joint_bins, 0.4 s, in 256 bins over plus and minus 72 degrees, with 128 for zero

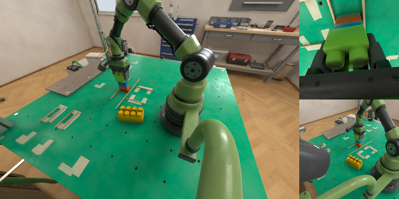R joints 15 51 88 -13 48 -118, 354 -99 106, 0 0 -100, 100 1 0, 55. Camera 29 304 409, 26 -66 -71, -93 -36 0

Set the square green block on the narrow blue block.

128 128 128 128 128 128 254
